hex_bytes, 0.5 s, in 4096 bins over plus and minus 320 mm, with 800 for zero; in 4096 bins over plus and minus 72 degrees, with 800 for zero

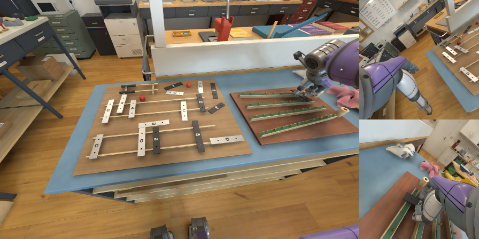R 562 372 432, -1 100 2, 99 1 14, 10, tips 18 29 107, 18 63 108, 6 45 63, -10 43 56. L -475 149 116, 0 100 0, 14 0 -99, 96, tips 15 12 123, 21 -106 124, 4 -106 125, -13 -107 122. Base. Head -8 52. Camera 412, 0 79 62, 100 0 0

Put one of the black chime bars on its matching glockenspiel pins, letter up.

7FE80281D800800800FFF800800800800800800800800800800800800800800800800800800000800800800800800800800800800800800800800800800800800
